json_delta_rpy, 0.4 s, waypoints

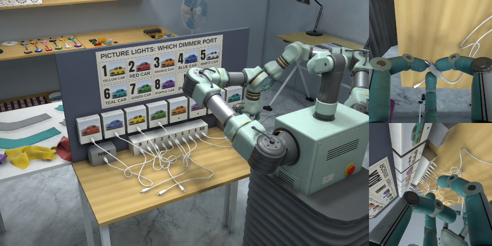R 570 -196 261, 40 56 -73, -91 15 -38, 31, tips 0 28 102, 18 10 147, -18 10 147. L 401 -15 161, 6 5 -100, 83 55 8, 15, tips 0 16 132, 13 -7 132, -13 -7 132. Base. Camera -650 927 924, 76 -46 -47, -51 -86 0

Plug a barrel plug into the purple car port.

{"right": {"thumb": {"thumb_x": 0.0, "thumb_y": -0.1, "thumb_z": 0.1}, "index": {"index_x": 0.0, "index_y": -0.4, "index_z": 0.3}, "middle": {"middle_x": -0.6, "middle_y": -0.2, "middle_z": 0.5}}, "left": {"position": {"x": 36.0, "y": 37.8, "z": 15.7}, "rotation": {"roll": 2.7, "pitch": -4.2, "yaw": -26.1}, "grip": 0.08, "thumb": {"thumb_x": 0.0, "thumb_y": -2.1, "thumb_z": -1.2}, "index": {"index_x": -1.2, "index_y": 2.5, "index_z": -1.0}, "middle": {"middle_x": -0.2, "middle_y": 1.4, "middle_z": -0.3}}}
